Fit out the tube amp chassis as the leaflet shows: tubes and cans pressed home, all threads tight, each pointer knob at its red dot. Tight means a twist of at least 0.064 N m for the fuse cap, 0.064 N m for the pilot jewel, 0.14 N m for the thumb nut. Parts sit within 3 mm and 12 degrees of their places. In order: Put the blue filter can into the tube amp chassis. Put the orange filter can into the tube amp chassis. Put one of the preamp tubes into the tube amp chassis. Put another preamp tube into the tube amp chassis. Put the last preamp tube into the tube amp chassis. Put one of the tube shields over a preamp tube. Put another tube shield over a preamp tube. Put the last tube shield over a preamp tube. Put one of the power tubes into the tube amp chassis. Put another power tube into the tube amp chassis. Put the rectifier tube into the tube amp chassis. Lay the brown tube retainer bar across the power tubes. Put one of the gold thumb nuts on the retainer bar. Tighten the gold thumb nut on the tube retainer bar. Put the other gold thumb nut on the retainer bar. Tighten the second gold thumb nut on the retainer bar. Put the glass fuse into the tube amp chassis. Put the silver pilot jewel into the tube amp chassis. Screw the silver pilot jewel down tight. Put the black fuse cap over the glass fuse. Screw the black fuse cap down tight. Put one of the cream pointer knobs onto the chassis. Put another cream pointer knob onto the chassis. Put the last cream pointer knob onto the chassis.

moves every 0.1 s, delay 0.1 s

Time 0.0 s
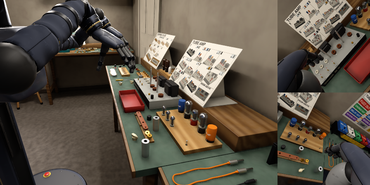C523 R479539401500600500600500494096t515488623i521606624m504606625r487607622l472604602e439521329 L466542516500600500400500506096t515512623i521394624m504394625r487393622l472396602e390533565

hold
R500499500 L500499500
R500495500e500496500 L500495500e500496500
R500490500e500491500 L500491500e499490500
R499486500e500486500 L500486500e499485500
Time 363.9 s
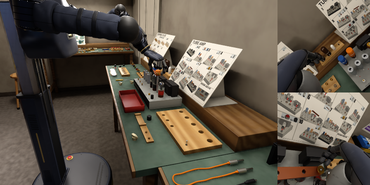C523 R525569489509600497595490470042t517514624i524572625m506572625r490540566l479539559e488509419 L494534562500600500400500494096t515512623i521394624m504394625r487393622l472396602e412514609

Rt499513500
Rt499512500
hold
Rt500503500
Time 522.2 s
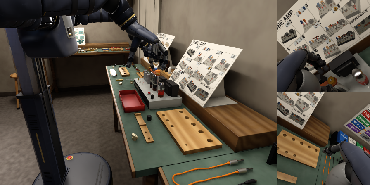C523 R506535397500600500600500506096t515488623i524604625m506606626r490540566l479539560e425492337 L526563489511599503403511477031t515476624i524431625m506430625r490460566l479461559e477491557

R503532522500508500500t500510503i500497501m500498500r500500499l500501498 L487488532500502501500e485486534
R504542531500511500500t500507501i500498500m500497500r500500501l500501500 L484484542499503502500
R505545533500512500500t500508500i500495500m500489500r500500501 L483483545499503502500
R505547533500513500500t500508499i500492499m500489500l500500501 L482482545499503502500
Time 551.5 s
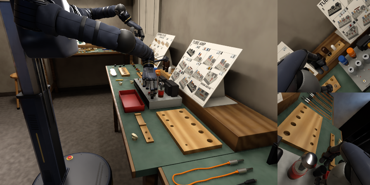C523 R517590467502599490516490402033t515523624i523571625m507571625r490540566l479539559e485519428 L495534562500600500400500493031t515476624i524431625m506430625r490460566l479461559e407490612

R499499499500449500500e507476467
R499500499500449500500
R499500499500449500500e502474462
R499500499500452500500t500504500i500497500m500496500
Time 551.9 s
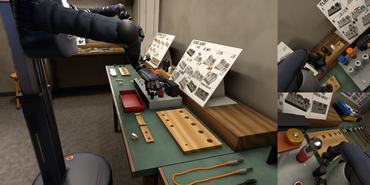C523 R517590467508599494579489440033t515523624i523571625m507571625r490540566l479539559e487511413 L495534562500600500400500493031t515476624i524431625m506430625r490460566l479461559e407491612

R499499499500470500500t500505500m500495500
R499499499501489500500t500505500
Rt500504500i500497500m500495500
R501500501t500504500i500497500m500495500
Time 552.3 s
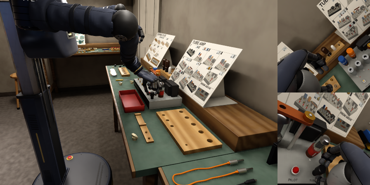C523 R517590467510599498598489483025t515527624i523568625m507566625r490540566l479539559e487504403 L494533561500600500400500493031t515476624i524431625m506430625r490460566l479461559e407490612

Rt500504500m500495500
Rt500504500i500497500m500495500
Rt500499500i500497501m499500500
R500500500500504500500i500497501
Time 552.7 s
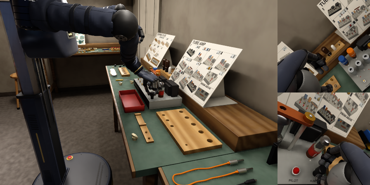C523 R517590467510599498598489482018t515530625i523565625m507562626r490540566l479539559e487504402 L495534562500600500400500493031t515476624i524431625m506430625r490460566l479461559e407490612

R501501500500521500500i500496500e502508519
R501501501500540500500i500494500
R500500502500550500500t500506499i500497499m500497499e500523540
R500500501500552500500t501514497i499496498m500494498r500500497l500500498
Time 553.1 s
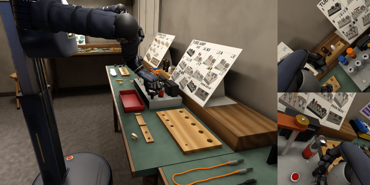C523 R517590467510599496588490454019t515528625i524561626m506563625r490540566l479539559e487508409 L495534562500600500400500493031t515476624i524431625m506430625r490460566l479461559e407490612

R500500501499552500500t502519495i499493497m500492497l501500497
R500500500499552501500i499492497r500500497e492522535
R501499500500552500500t502517494i499491497m500491496r500500497l501501497
R501499500500548500500t501513496i498493498m500494498r500500498l500500498
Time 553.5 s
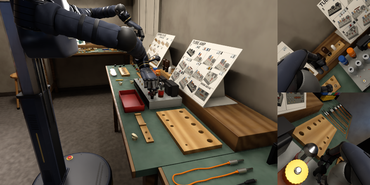C523 R517590467503599490531490405014t515532624i524560625m506561625r490540563l479539557e485518425 L495534562500600500400500493031t515476624i524431625m506430625r490460566l479461559e407490612

R500499499500530500500t500504499i499498499m500498499r500500501l500500501
R499499499500511500500t500499500i500501500m500501500
Rt500498500i500502500m500502500
Rt500497500i500503500m500504500
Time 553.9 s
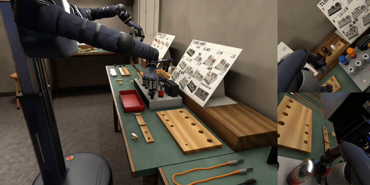C523 R517590467498599490485490402016t514530625i524561625m506562625r490540563l479539557e483523433 L495534562500600500400500493031t515476624i524431625m506430625r490460566l479461559e407490612

Rt500496500i500504500m500505500
Rt500493500i500508500m500507500r500500501l500500501
Rt500495500r500500502l500500502
hold
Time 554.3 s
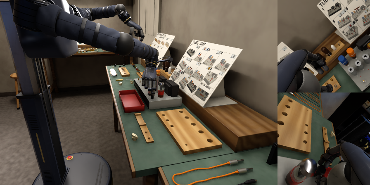C523 R517590467498599490485490402026t515526625i524566625m506567625r490540564l479539557e483523433 L495534562500600500400500493031t515476624i524431625m506430625r490460566l479461559e407490612

hold
Rm500501500r500500501
R500500500
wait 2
R500501500500479500500
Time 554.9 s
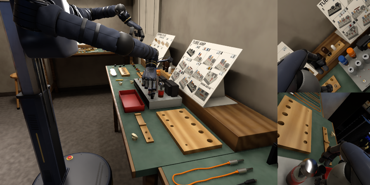C523 R517590467498599490485490402033t514523625i524571625m506571625r490540566l479539559e483523433 L495534562500600500400500493031t515476624i524431625m506430625r490460566l479461559e407490612

R500501500500457500500
R499500499500448500500e509484467
R498499498500448500500
R498499498500449500500
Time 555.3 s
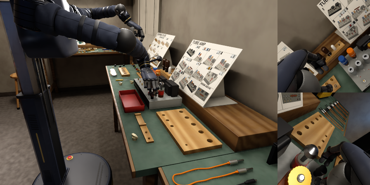C523 R517590467505599491543490411033t514523625i524571625m506571625r490540566l479539559e485519424 L495534562500600500400500493031t515476624i524431625m506430625r490460566l479461559e407490612

R499500499500449500500
R500500500500449500500
R499500499500452500500t501505500i500496500m500496500e499478461
R498500499501470500500t501506500i500495500m500495500
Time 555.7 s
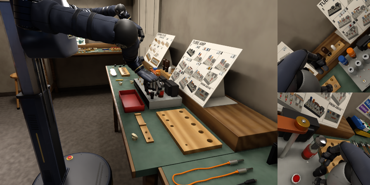C523 R517590467510599496593489465033t514523625i524571625m506571625r490540566l479539559e487511408 L495534562500600500400500493031t515476624i524431625m506430625r490460566l479461559e407490612

R499499500501489500500i500495500m500495500
Rt500505500i500495500m500495500
R501500501t500505500i500495500m500495500
Ri500495500m500495500
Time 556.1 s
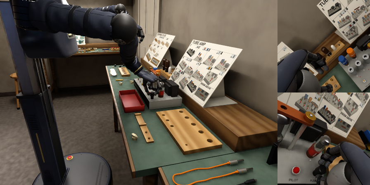C523 R517590467511599498598489483020t515529625i524564625m506564625r490540566l479539559e486507401 L495534562500600500400500493031t515476624i524431625m506430625r490460566l479461559e407490612

Rt500500499i500494500m500495500
Ri499494500m500500499
Rt500508498i499497499m500497498r500500499
Rt501515496i498496497m500495497r500500497l500500498
R499500500500504500500t501518495i499495497m500493497
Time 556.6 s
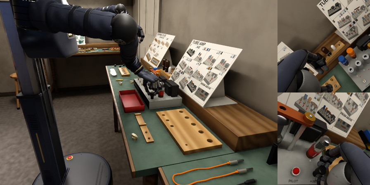C523 R517590467511599498598489482016t515530624i524560626m506562625r490540566l479539559e486507401 L495534562500600500400500493031t515476624i524431625m506430625r490460566l479461559e407490612

R500500500500522500500t501513497m500494498r500500497l501500497
R501500500500540500500r500500497e502518533
R502500500500550500500l501501498
R502500500499552500500t501513496r500500497l500500498
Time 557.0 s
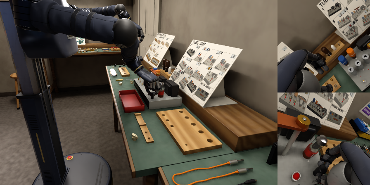C523 R517590467509599496588490454014t515532624i524561625m507562625r490540562l479539556e487512408 L494534562500600500400500493031t515476624i524431625m506430625r490460566l479461559e407490612

R501500500499552500500t501514496m499494498r500500497l500500498e494522539
R501500500500552500500t502516495i498493498m499493497l500500498
R501500499500551500500t502518494m499492497r500501497l500501498e492514535
R500500499500547500500t502513496i499494498m500494497r500501499e495504532
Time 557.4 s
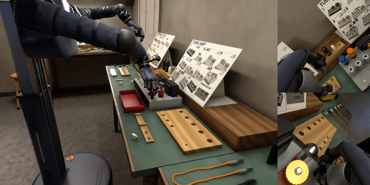C523 R517590468503599490530490405014t515532624i524561625m506562625r491540559l479540554e484521424 L495534562500600500400500493031t515476624i524431625m506430625r490460566l479461559e407490612

R500500499499530500500t500504499i500498499m500498499r500500501l500500501
R500499499500511500500t499499500i500501500m500501500
Rt499498500i500502500m500503500
Rt499497500i500503500m500504500
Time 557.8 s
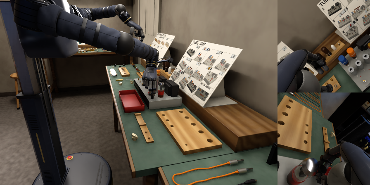C523 R517590468498599490485489402016t515531624i525562625m506562625r491540559l479540554e483522433 L495534562500600500400500493031t515476624i524431625m506430625r490460566l479461559e407490612

Rt499496500i500504500m500505500
R500500500t500493499i500507500m500507500r500500502l500500502
Rt500494500l500500503
Rt500496500i499504500l500500503
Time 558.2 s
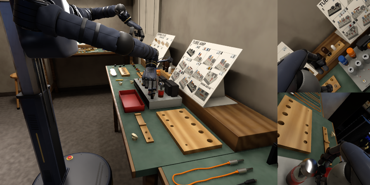C523 R517590467498599490486490402026t515526624i524566625m506568625r491540560l479540554e483522433 L495534562500600500400500493031t515476624i524431625m506430625r490460566l479461559e407490612

Rt500499500r499500502
Rl500500502
Ri500501500r500500502
Rr500500502
Rr500500502
Rr500500502l501499501
R500500500500497500500r500500502
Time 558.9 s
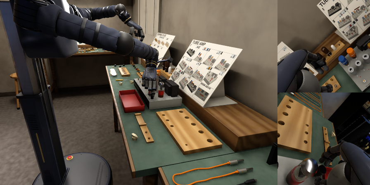C523 R517590467498599490486490402033t515523624i524571625m506571625r490540564l478540558e483522433 L495534562500600500400500493031t515476624i524431625m506430625r490460566l479461559e407490612

R500501499500479500500
R500501499499459499500
R499500499499450499500
R498500499500449500500
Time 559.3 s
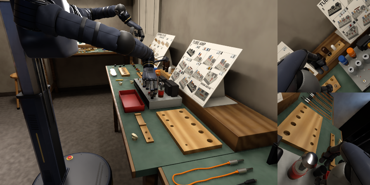C523 R517591467502599489516489402033t515523624i524571625m506571625r490540566l479539559e484521427 L495534562500600500400500493031t515476624i524431625m506430625r490460566l479461559e407490612

R498500499500449501500
R499500499500449501500
R499500499500449500500
R499499499500452500500t500503500i500496500m500497500e499478460
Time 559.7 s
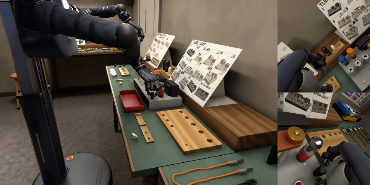C523 R517591467508599493579489440033t515523624i524571625m506571625r490540566l479539559e487514412 L495534562500600500400500493031t515476624i524431625m506430625r490460566l479461559e407490612

R498499499500470500500t500504500m500496500
R499500499501489500500i500495500m500496500
Rt500504500i500495500m500496500
R501500501t500503500i500495500m500496500
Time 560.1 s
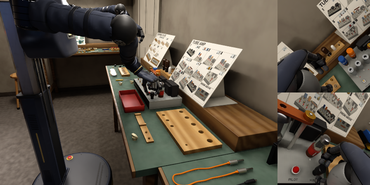C523 R516591467511599498598489482026t515526624i524567625m506568625r490540566l479539559e486508401 L494533562500600500400500493031t515476624i524431625m506430625r490460566l479461559e407490612

Rt500503500i500495500m500496500
Rt500503500i500495500m500496500
Rt500504500i500499500m500496500
Rm500496500
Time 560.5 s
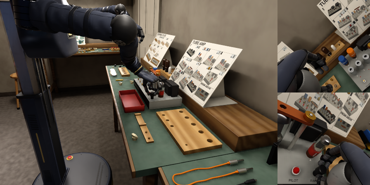C523 R517591467511599498598489482018t515529624i524562626m506563625r490540566l479539559e486508401 L495534562500600500400500493031t515476624i524431625m506430625r490460566l479461559e407490612

Rt500499500m500498500
Rt500505499i499494499m500498499r500500499
Rt501511497i499491498m500496498r500500497l500500497
R500500500500503500500t501512497m500495498l501500497
R500500500500521500500t501512497i499492498m500494498r500500497e502508519
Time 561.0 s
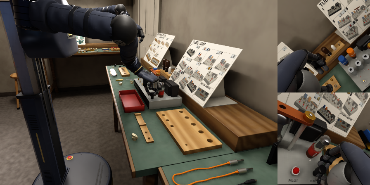C523 R517591467511599498598489482015t515531624i524561626m506561625r490540564l479539558e486508401 L495534562500600500400500493031t515476624i524431625m506430625r490460566l479461559e407490612

R501500501500541500500t501512497r500500497l501501497
R501500501500550500500t502513496e500523541
R501500501500552500500t503514496r500500497
R501500500500552500500t504516495i498492497m500494497r500500497l500500498
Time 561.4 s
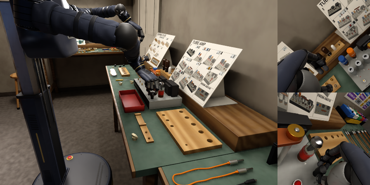C523 R517591467508599493571490431014t514531624i524560626m506560625r490540561l479540555e486514412 L494534562500600500400500493031t515476624i524431625m506430625r490460566l479461559e407490612

R501500500500552500500t504517495i498491497m500493497l500500498e492521536
R501500500499552500500r500501498l500500498e492514537
R501500500499548500500t503513496i498493498m500495498e494503534
R501500500500530500500t501505499i499498499m500498499r500500501l500500501
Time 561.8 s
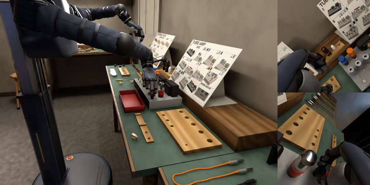C523 R517591467500599489503489401014t514531624i525560626m506560625r491540558l479540552e483523428 L495534562500600500400500493031t515476624i524431625m506430625r490460566l479461559e407490612

R501500499500511500500t500499500i500501500m500501500
Rt500497500i500502500m500502500
R500500499t500497500i500503500m500503500
Rt500496500i500504500m500504500
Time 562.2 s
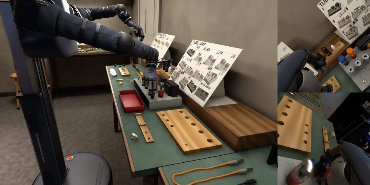C523 R517591467498599489485489402018t513528624i524562626m507562625r491540559l479540554e483523433 L495534562500600500400500493031t515476624i524431625m506430625r490460566l479461559e407490612

Rt501492500i500509500m500508500r500500502l500500502
Rt501495500m500507500r500500504
hold
Rm500502500r499501503l500500502
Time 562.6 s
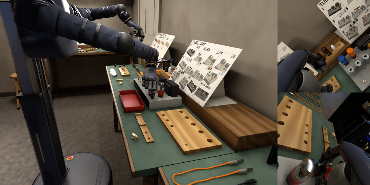C523 R517591467498599489485489402033t514522624i524570626m507569625r491540562l478540555e483523433 L495534562500600500400500493031t515476624i524431625m506430625r490460566l479461559e407490612

R500500500500497500500r500500502
R500500500500478500500i499500499r500500502l500500502
R500500500500458500500r500500502l500500502e508486474
R499499499500449500500
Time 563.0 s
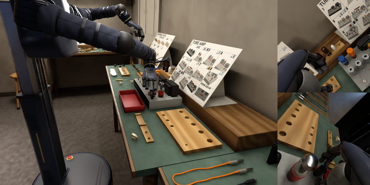C523 R517591467501599489507489401033t514522624i524571625m507570625r490540565l478540557e483522431 L495534562500600500400500493031t515476624i524431625m506430625r490460566l479461559e407490612

R498499498500447500500e509478465
R498500499500447500500
R498500499500451500500t501504500i500497500m500496500l501499501e504477464
R499500500500469501500t501505500i500496500m500495500
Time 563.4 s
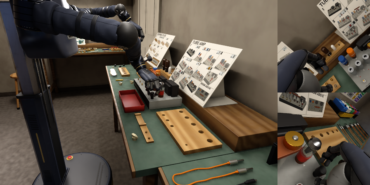C523 R517591467508599493575489435033t514522624i523571625m507570625r490540566l478540559e487513416 L495534562500600500400500493031t515476624i524431625m506430625r490460566l479461559e407491612

R499500500t501505500
R499500501500498500500t500504500i500496500m500495500
Rt500504500i500497500m500495500
Rt500504500i500496500m500495500
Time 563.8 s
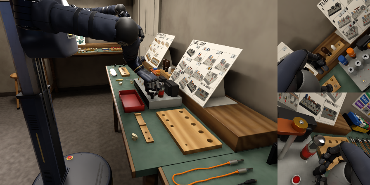C523 R517591467509599494586489450022t515528624i523566625m507564625r490540566l479539559e487509411 L495534562500600500400500493031t515476624i524431625m506430625r490460566l479461559e407490612

Rt500504500i500496500m500495500
Rt500499500m500501500
R500500500501504500500i500496501m500501500
R501500500501523500500t500505499i500499500m500497499
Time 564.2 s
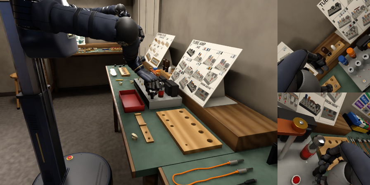C523 R517590467509599494586489450018t515529625i524563625m507562626r490540566l479539559e487509411 L495534562500600500400500493031t515476624i524431625m506430625r490460566l479461559e407490612

R501501501500542500500t501511497i500497499m499493498r500500498l500500498e497519531
R501501501500551500500t502516496i499496498m499492497r500500497
R501500501500553500500t502516495i499495497l501500497
R501500500500554500500t503517495i499494498m500492497r500500497e492518535
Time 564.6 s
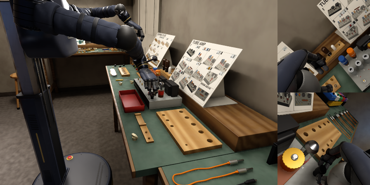C523 R517591467505599491542490410015t514531624i524562625m506560625r490540564l479539558e486516421 L494534562500600500400500493031t515476624i524431625m506430625r490460566l479461559e407490612

R501500499500550500500t503513496i499495498m500493497
R500499499499531500500t502504499i500498500m500498499r500500501l500500501
R500499499499511500500t502498501i500501501m500501500
R500499499500502500500t503497500i500503500m500502500
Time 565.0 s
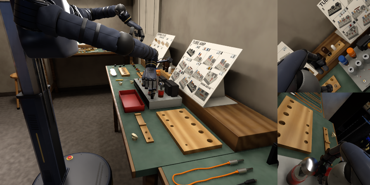C523 R517591467498599489486489402015t511531624i524561625m506561625r490540563l479539557e483523433 L495534562500600500400500493031t515476624i524431625m506430625r490460566l479461559e407490612

R500500499t503496500i499504500m500503500
Rt502496500i500505500m500505500
Rt502493500i500507500m500508500r500500501l500500501
Rt501495500i500505500m500507500r500500502l500500502
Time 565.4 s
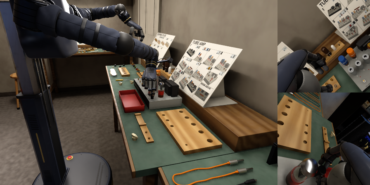C523 R517591467498599489485489402024t514527624i524566625m506565625r490540564l479539557e483523433 L495534562500600500400500493031t515476624i524431625m506430625r490460566l479461559e407490612

Rt501497500
hold
hold
hold
R500499500500478500500
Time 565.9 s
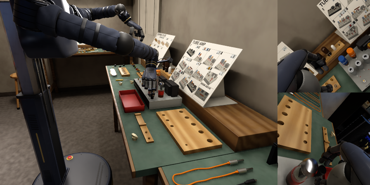C523 R517591467498599489485489402033t515523624i524570625m506571625r490540566l479539559e483523433 L495534562500600500400500493031t515476624i524431625m506430625r490460566l479461559e407490612

R500499500500456500500e508486472
R499499500500447500500
R498500499500447500500e509477467
R498500499500447500500
